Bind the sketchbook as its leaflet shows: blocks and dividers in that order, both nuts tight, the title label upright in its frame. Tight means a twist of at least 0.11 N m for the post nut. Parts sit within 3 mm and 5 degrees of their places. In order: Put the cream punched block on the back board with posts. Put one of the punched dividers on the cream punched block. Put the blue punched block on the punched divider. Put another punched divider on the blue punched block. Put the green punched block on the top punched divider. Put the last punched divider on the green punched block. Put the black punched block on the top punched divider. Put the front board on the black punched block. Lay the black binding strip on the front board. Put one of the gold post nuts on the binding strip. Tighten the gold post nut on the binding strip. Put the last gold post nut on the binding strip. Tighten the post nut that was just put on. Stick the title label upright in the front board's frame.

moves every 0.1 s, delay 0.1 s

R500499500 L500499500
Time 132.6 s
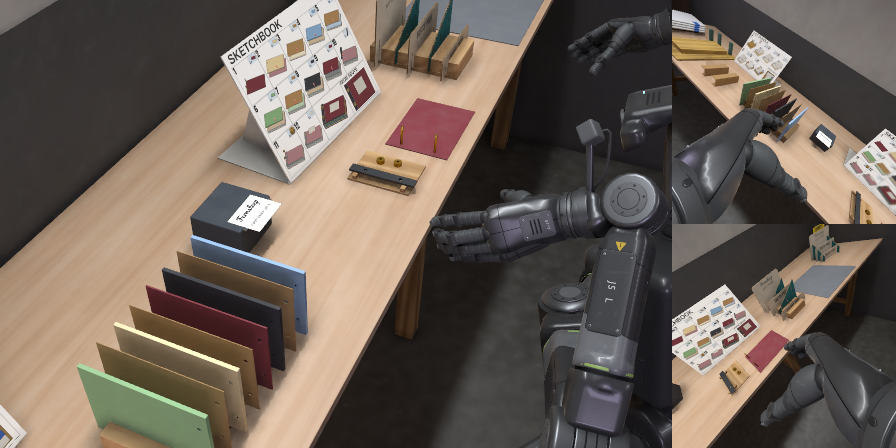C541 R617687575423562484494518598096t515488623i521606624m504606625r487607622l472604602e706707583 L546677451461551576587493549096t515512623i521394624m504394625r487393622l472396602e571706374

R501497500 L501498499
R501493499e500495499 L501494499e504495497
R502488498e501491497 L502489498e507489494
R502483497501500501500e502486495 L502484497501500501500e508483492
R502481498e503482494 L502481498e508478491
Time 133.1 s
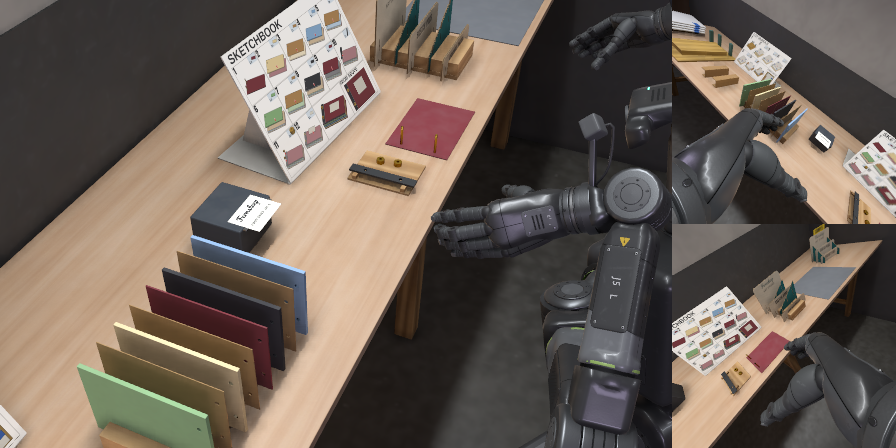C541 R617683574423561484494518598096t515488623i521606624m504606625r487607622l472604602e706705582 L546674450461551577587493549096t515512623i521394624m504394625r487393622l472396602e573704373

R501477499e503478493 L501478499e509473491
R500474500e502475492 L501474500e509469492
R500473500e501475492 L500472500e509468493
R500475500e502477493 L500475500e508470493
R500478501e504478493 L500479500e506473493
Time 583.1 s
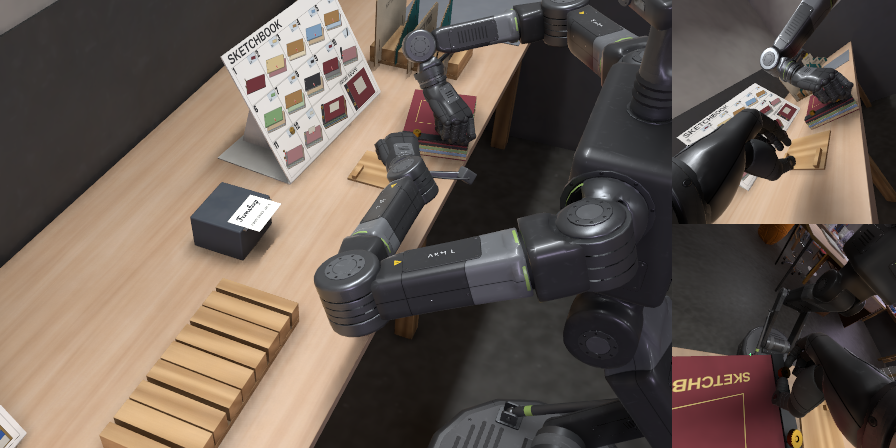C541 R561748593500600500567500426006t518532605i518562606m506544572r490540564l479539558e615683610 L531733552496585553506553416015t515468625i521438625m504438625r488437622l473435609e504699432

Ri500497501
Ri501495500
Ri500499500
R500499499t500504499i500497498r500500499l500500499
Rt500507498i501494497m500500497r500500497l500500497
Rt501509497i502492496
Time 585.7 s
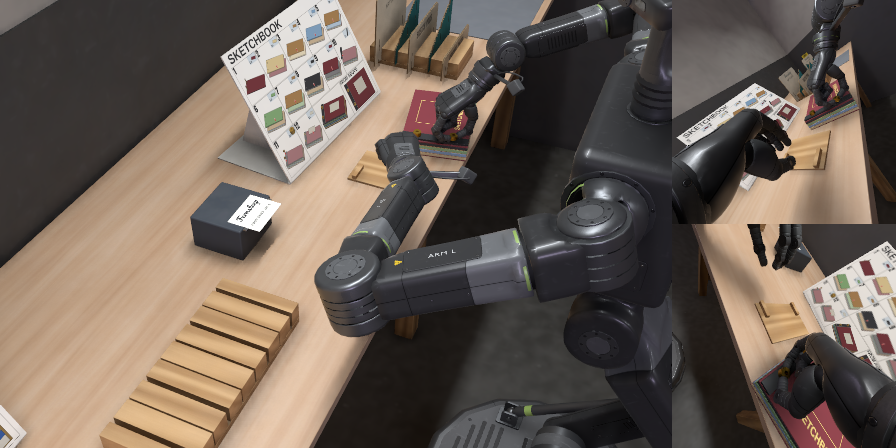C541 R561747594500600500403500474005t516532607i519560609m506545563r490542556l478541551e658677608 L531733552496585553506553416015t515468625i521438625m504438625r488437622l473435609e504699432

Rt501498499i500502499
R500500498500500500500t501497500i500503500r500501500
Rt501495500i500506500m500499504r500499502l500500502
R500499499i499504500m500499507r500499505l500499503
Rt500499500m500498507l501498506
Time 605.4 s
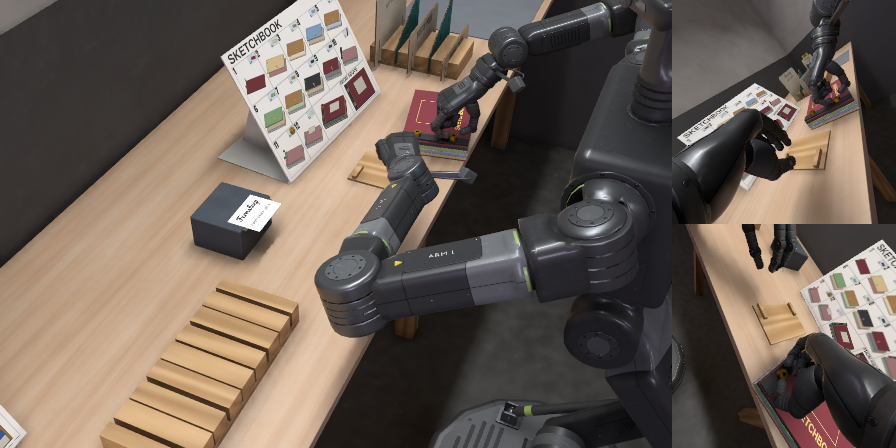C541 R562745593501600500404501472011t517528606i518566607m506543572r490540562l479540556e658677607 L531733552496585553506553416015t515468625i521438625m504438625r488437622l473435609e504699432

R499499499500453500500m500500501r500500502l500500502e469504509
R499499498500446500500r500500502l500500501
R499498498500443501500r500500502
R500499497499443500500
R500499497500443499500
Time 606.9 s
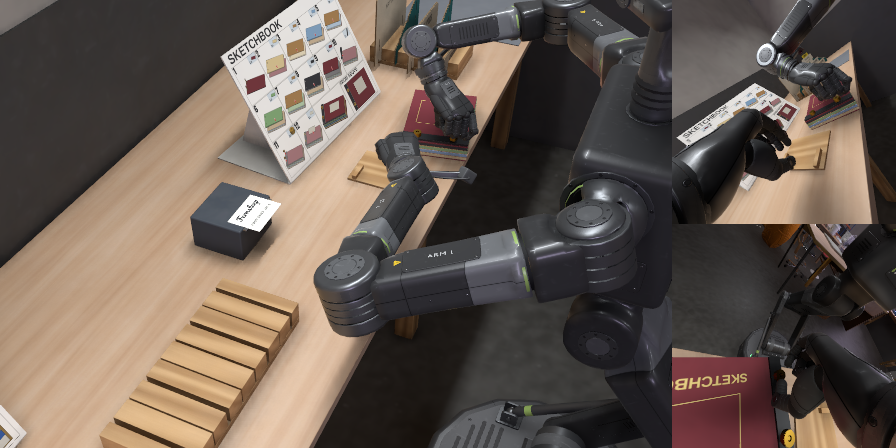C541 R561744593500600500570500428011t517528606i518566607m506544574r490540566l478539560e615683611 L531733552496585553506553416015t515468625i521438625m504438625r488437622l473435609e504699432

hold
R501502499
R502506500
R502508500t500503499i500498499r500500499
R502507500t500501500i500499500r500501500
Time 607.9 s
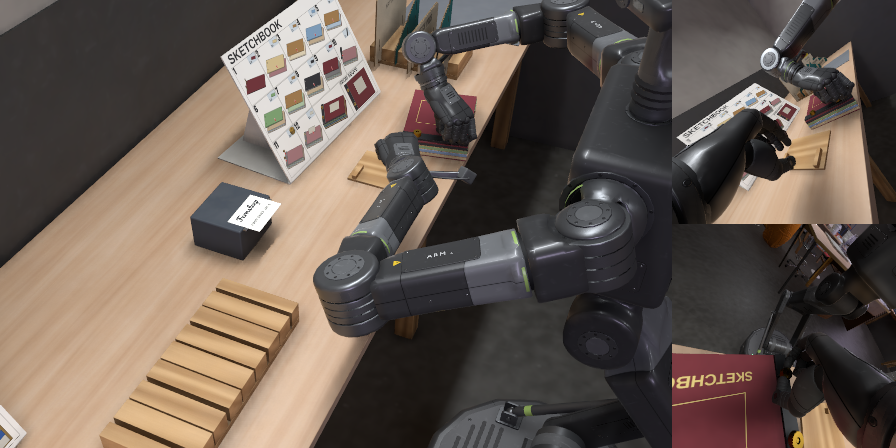C541 R562748593500600500570500428004t518533605i518561606m507543571r490540563l479539557e615684610 L531733552496585553506553416015t515468625i521438625m504438625r488437622l473435609e504699432

R501498498500504501500t500506498i501495499m500500497l501500498
R500498498500522501500t500505498i501496499m500500497r500500497l500500498e513498502
R500499499500541500500t500506497i501495498m500500497r500500497l500500498
R500499499500551500500t500508497m500500497l500500498
R501499499501552500500t500506498m500500497r500501498l500501498
R501499499501553500500t501507497l500501498e546492501
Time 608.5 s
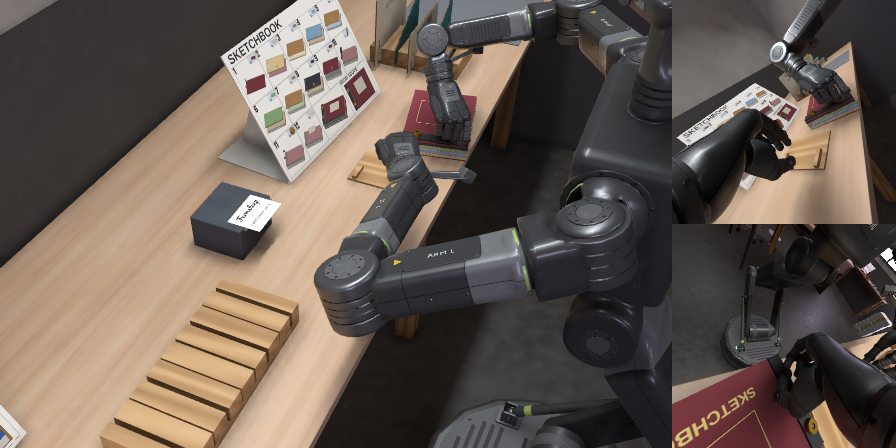C541 R562748593500600500528500404004t518533606i519560606m507544566r490540559l479539553e625684612 L531733552496585553506553416015t515468625i521438625m504438625r488437622l473435609e504699432

R500499500500554500500i500494497m500501498
R500499500500553501500t502509496i501492497r500501499l500501499
R501498500501553501500t501509496m500501499
R501498500501550501500r499501499l500501499
R501499500500545500500
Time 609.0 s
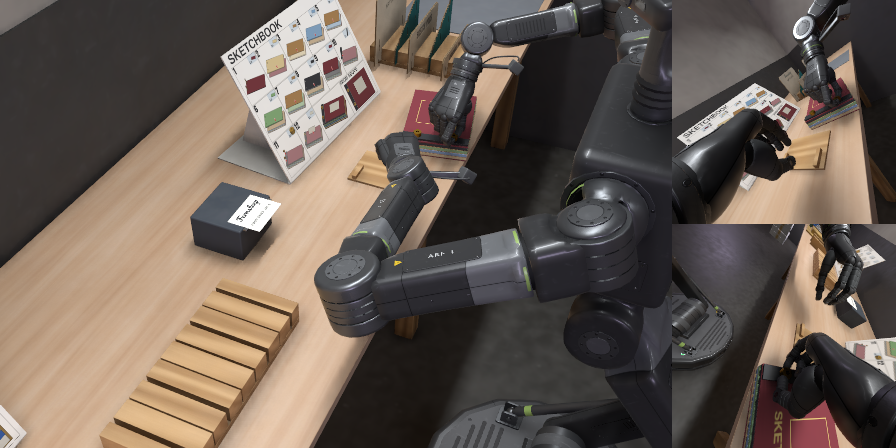C541 R562748593501600501437501422004t518534606i518561607m507545563r490541557l478541551e648680610 L531733552496585553506553416015t515468625i521438625m504438625r488437622l473435609e504699432

R501499500500540500500
R501499500500535500500r500502499
R501499500501530501500
R501499500501525500500
R501499500500516500500
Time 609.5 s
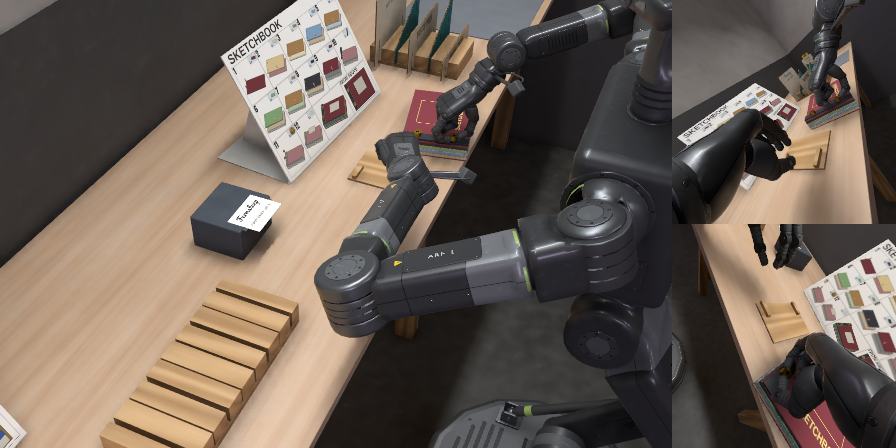C541 R562748593501600500402501480004t518534606i518561607m507545563r490543556l478542551e659677607 L531733552496585553506553416015t515468625i521438625m504438625r488437622l473435609e504699432

R500499499500508500500t501507497i501493497
Rt501506497i501494497
Rt501505498
Rt501503499i501496499
hold
Rt500503499i500497499
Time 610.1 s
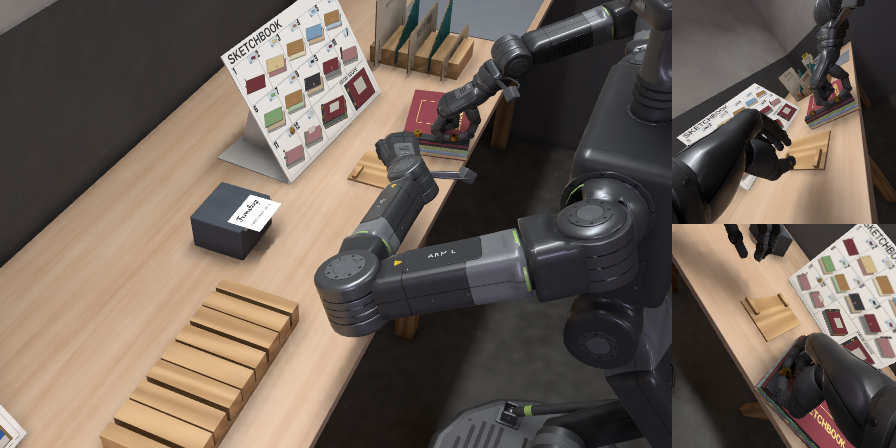C541 R562748594500600500400500495004t518533606i519561607m507545563r490543556l478542551e660676607 L531733552496585553506553416015t515468625i521438625m504438625r488437622l473435609e504699432

Rt500501499i500499499
Rt500500499i500500499
Rt500499500i500501500
Rt500498501i500502500
Rt500497501i499503500
Rt500496500i499503500
Rm500499502r500499502l500499501
Rm500499506r500498504l500499504
Ri500501500m500498507r500497505l501498506
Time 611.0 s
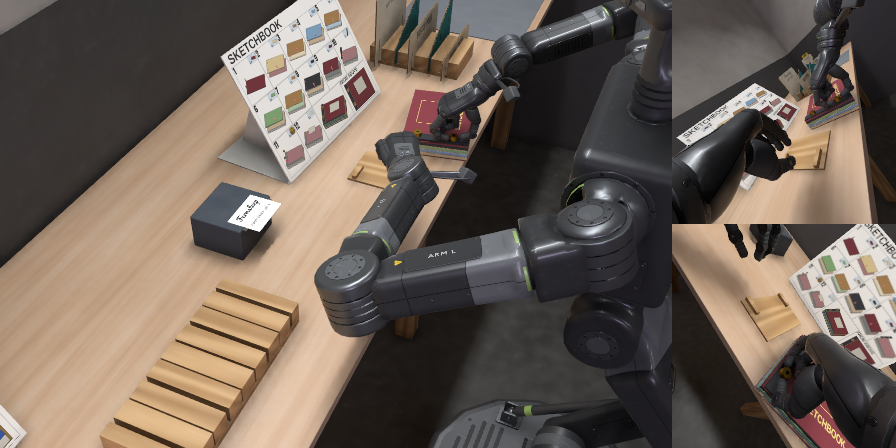C541 R562748594501600500400501495011t518529606i518565607m507545563r490543556l478541551e659676607 L531733552496585553506553416015t515468625i521438625m504438625r488437622l473435609e504699432

R500498499m500499507r500499506
R500495499m500500505l500500502
R500492499500499500500m500501504r500501503l500500502
R500491499500488499500r500500502
R500491499500474499500r500500502
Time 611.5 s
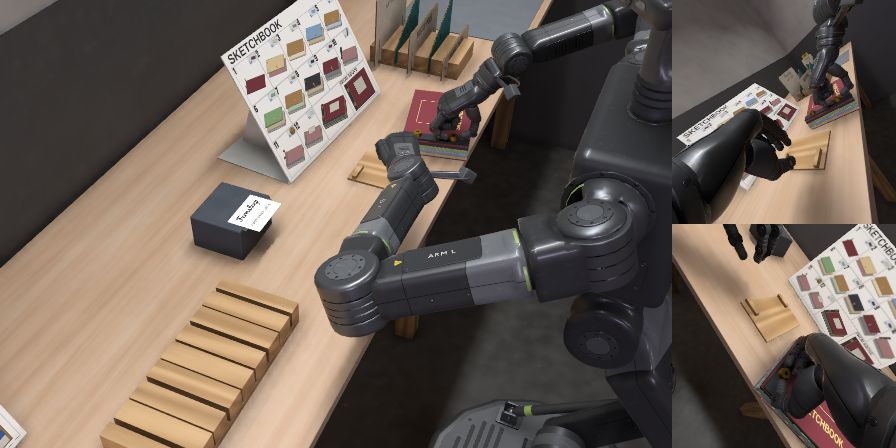C541 R562746594501600500400501494012t518528606i518566607m507543573r490541563l478540557e660676607 L531733552496585553506553416015t515468625i521438625m504438625r488437622l473435609e504699432

R499494499500465500500l500500502
R499496499500461501500r500499501
R499498499500457500500r500499501l501500501
R499499498500450500500e467507509
R498499497499445500500
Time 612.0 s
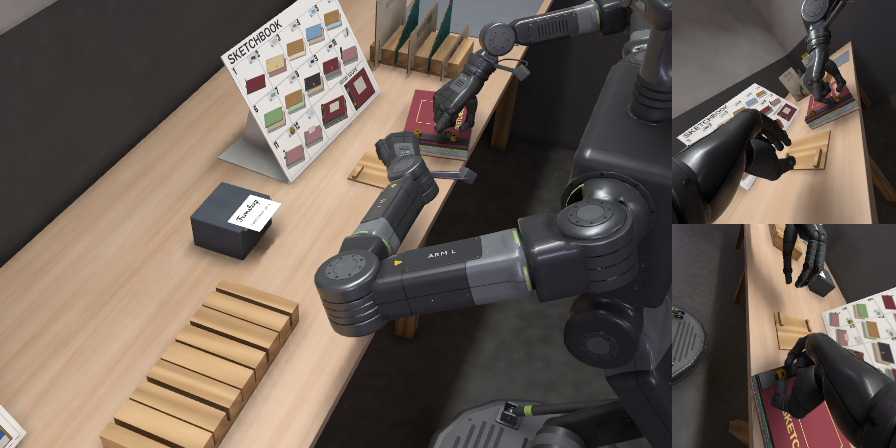C541 R562744594501600501416501445012t518528606i518566607m507544574r490540566l478539559e654678609 L531733552496585553506553416015t515468625i521438625m504438625r488437622l473435609e504699432

R499498498499443500500e450505508
R500499498500442500500
R500499498501442500500
R500499497500442500500
R501499498500446499500
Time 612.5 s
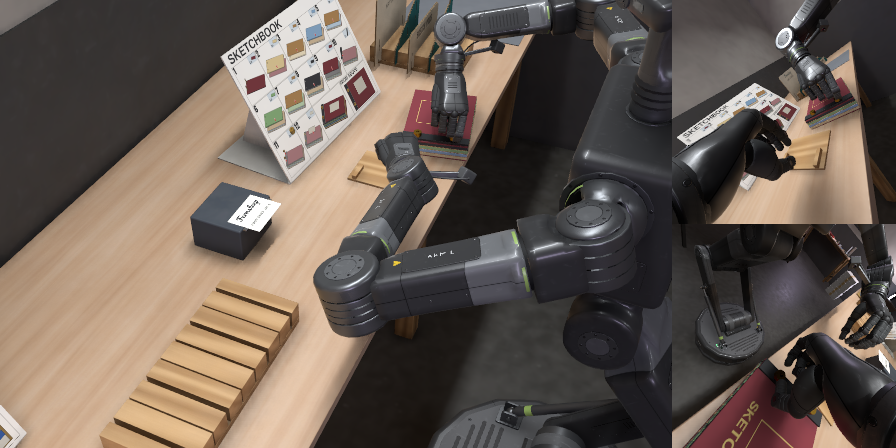C541 R561744593499600500511500401012t518528606i518566607m507544574r490540566l479539559e630681612 L531733552496585553506553416015t515468625i521438625m504438625r488437622l473435609e504699432

R502499499501454499500
R501499499501472500500e481498497
R501500499501488500500
hold
hold
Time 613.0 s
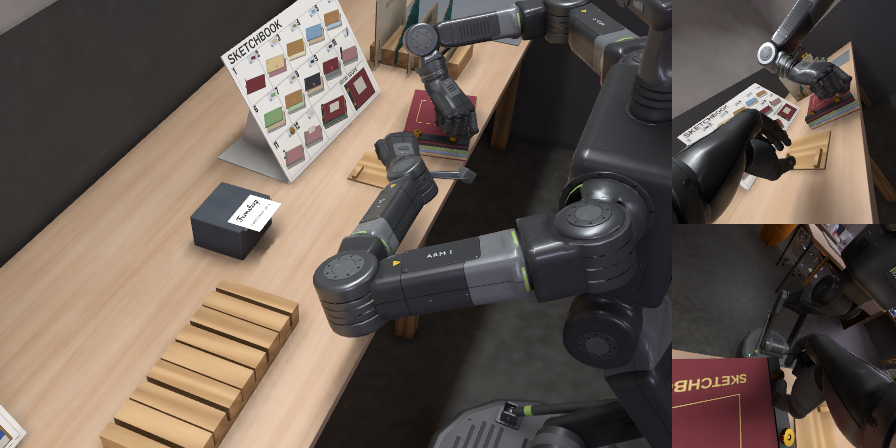C541 R562744593499600499569500427012t518528606i518566607m507544574r490540566l479539559e616682611 L531733552496585553506553416015t515468625i521438625m504438625r488437622l473435609e504699432

hold
R500502499501499500500
R500506499t500501500i500499500
R501508499t500503499i500498499
R501507499t500501500i500499500
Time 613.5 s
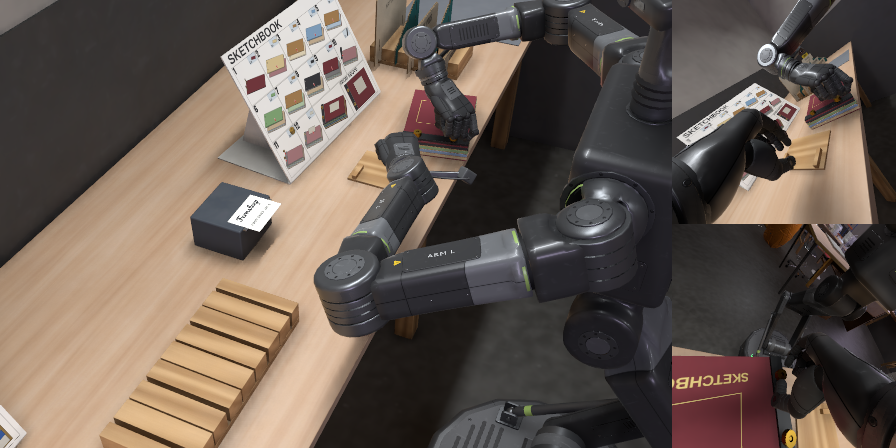C541 R562746593500600500570500429012t518528606i518566607m507544574r490540566l479539559e616683611 L531733552496585553506553416015t515468625i521438625m504438625r488437622l473435609e504699432

R501504499t500502499i500498499
Rt500501500i500499501
Rt500503500i500496501
Rt500502501
Rt500498500i501495500
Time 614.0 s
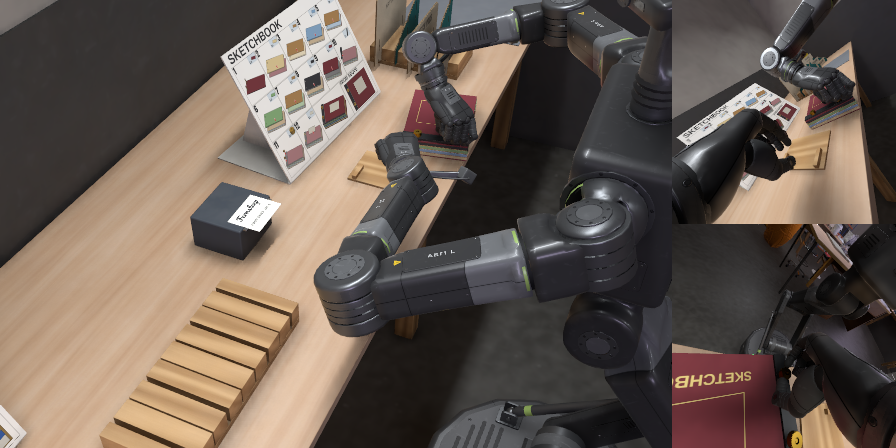C541 R562748593500600500570500429008t518531606i518563608m507544574r490540566l479539559e615684610 L531733552496585553506553416015t515468625i521438625m504438625r488437622l473435609e504699432

Rt500498500i501495500
Rt500499500i500499500
Rt500504499i500497498m500500499r500500499
Rt501508497i501494496m500500497r500500497l500500497
R500499499500504499500t501510496i502492495
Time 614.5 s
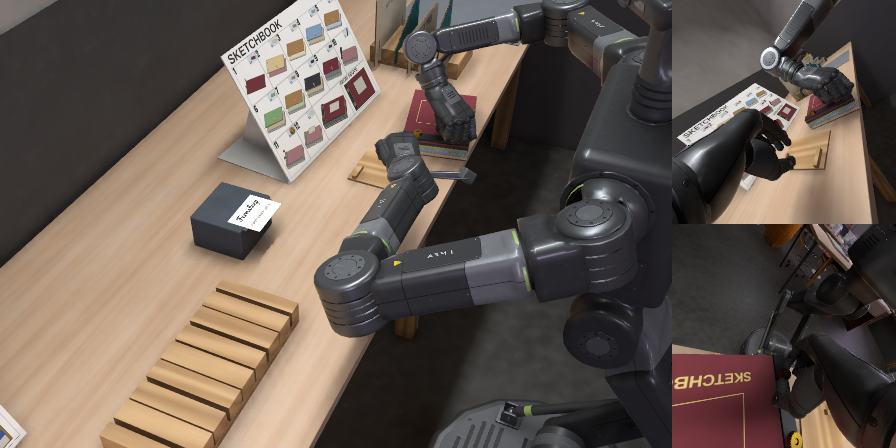C541 R562748593500600500570500428006t518530606i518559608m507544574r490540566l479539559e616684610 L531733552496585553506553416015t515468625i521438625m504438625r488437622l473435609e504699432

R500499499500522499500m500500497r500500497
R500498499500541500500t501509497i502491496m500500497r500500497l501501498
R501498500501551501500i501491496m500500497l501501498e537495505
R501498500501553500500m500500497r500500497l501501498
R501498499500554500500m500500497r500500497l500500498
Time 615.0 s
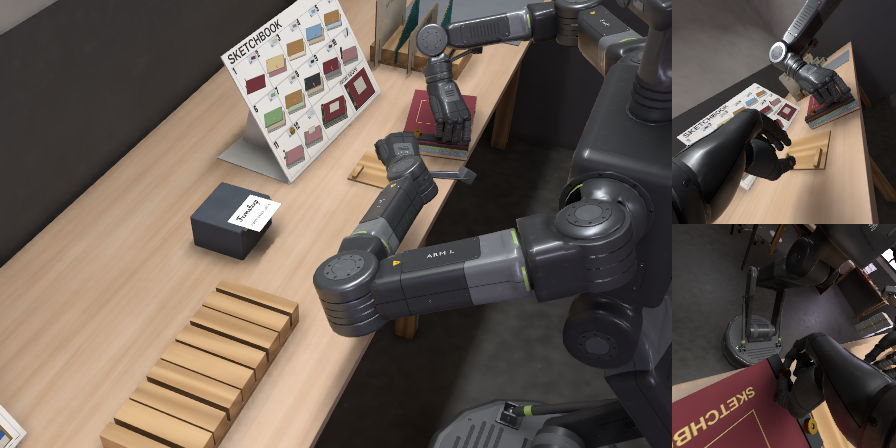C541 R562748593501600501528501404003t517533606i519559607m507544569r490540561l479540555e625683612 L531733552496585553506553416015t515468625i521438625m504438625r488437622l473435609e504699432

R501499499500554501500
R501499500500554501500m500500497r500501498l500500498
R501498500500553501500
R501499499500550501500
R501499499500546501500m500501498r499501499l500501499
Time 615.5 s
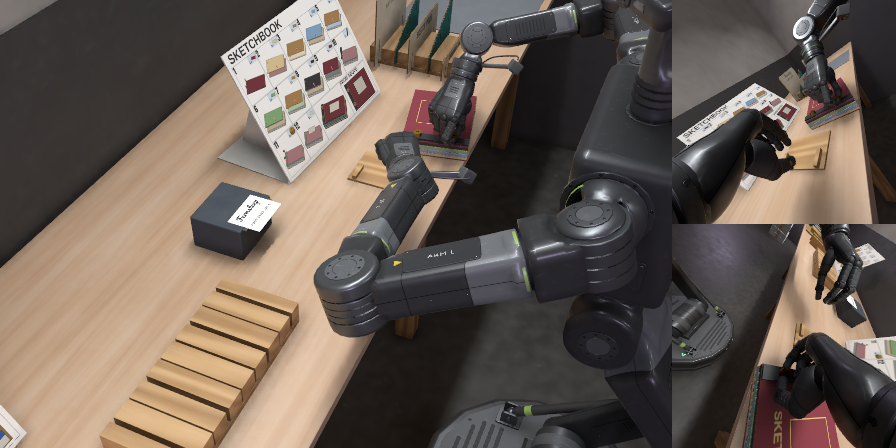C541 R562748594502600500437501422003t517533606i518559608m507544565r490541558l479541552e648680610 L531733552496585553506553416015t515468625i521438625m504438625r488437622l473435609e504699432

R501499499500539501500
R501498499500534500500
R501498499500529500500r500501499
R501498499501524501500
R501498498501516501500
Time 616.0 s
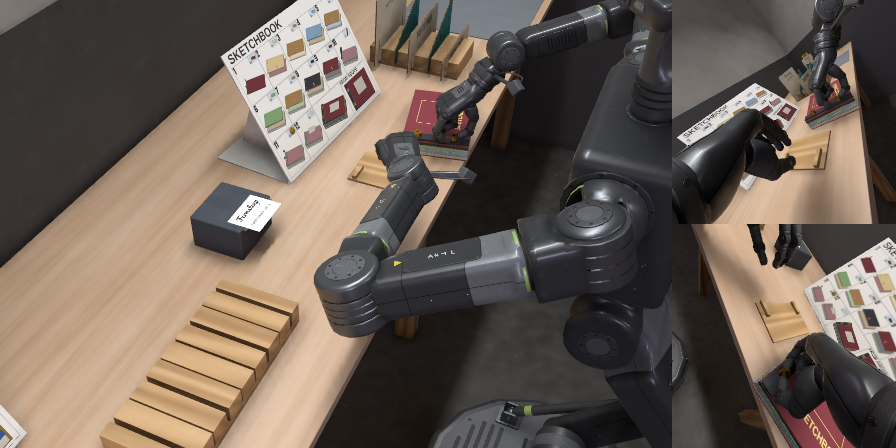C541 R562748594502600499402501480004t517533606i518559608m507545563r490542557l478542552e658677607 L531733552496585553506553416015t515468625i521438625m504438625r488437622l473435609e504699432

hold
R500499499500502500500
hold
hold
Rt501507497i501493497r500501499
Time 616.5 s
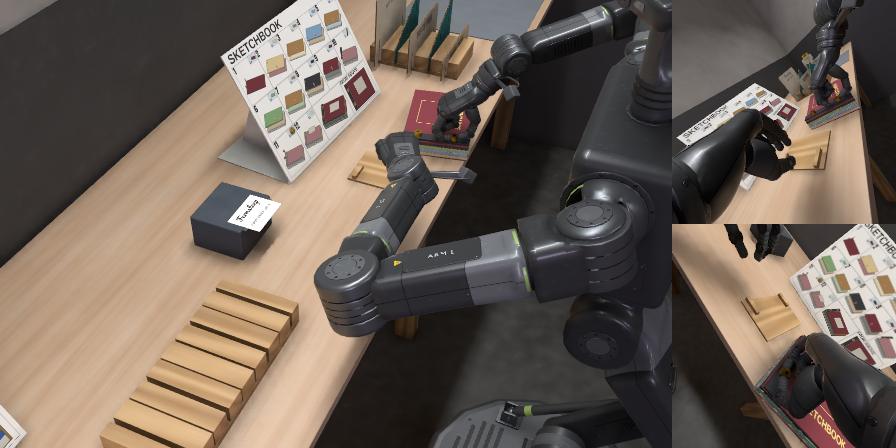C541 R562748594501600499400501494004t517533606i518559608m507545563r490542556l478542551e660677607 L531733552496585553506553416015t515468625i521438625m504438625r488437622l473435609e504699432

Rt500503499i500497499
Rt500499500i500501500r500499500
Rr500499500
Rt500498500i500501500
Rt500497500i500502500
Rt500495500i499506500m500500501r500500501l500500501
Ri499506499m500499505r500499502
Rt500499500m500499506r500499506l501498505
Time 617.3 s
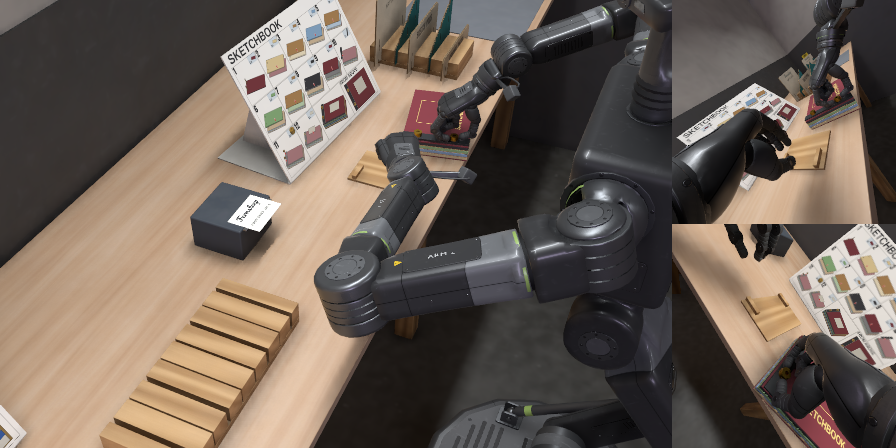C541 R562748594501600499400501494012t517528607i518564608m507545563r490542557l478542552e660677607 L531733552496585553506553416015t515468625i521438625m504438625r488437622l473435609e504699432

Ri500501500m500500506r500499504l500499504
R500498498m499500506r500500503l500499502
R500495498i500499500m499500505r500500502l500500502
R500492499500499500500
R500491499500488500500m500500502r500500502
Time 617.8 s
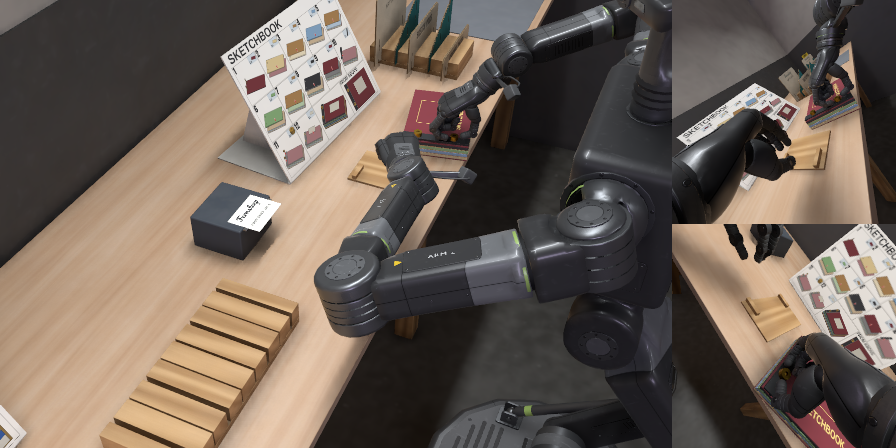C541 R562747594501600499400501494012t517528607i517567608m506544573r490541562l478540557e660677607 L531733552496585553506553416015t515468625i521438625m504438625r488437622l473435609e504699432

R500491499500474500500r500500502l500500502
R499493499500465499500r500500502
R499496499500460500500r500500502
R499499498500456500500l501499501e474502509
R499499498500450500500
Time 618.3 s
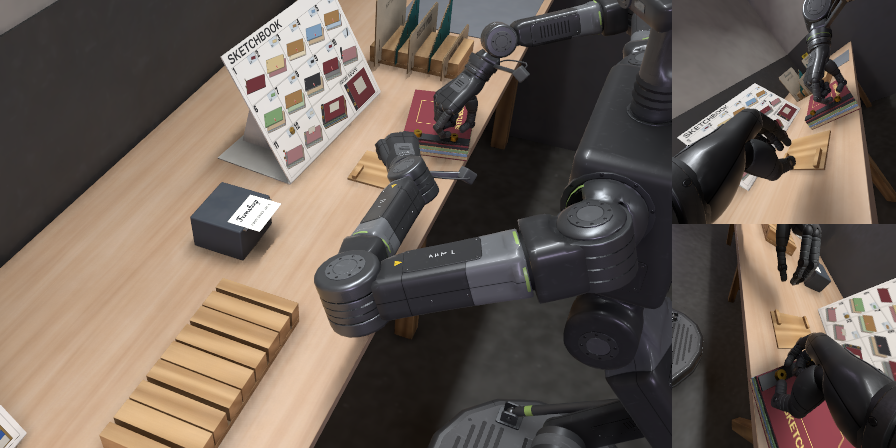C541 R562744594502600500413501451012t517528607i517567608m506544574r490540565l478540559e656678608 L531733552496585553506553416015t515468625i521438625m504438625r488437622l473435609e504699432

R498498499500445501500
R499499498499443500500
R500499498500443500500
R500499497500442499500
R501500497500444499500
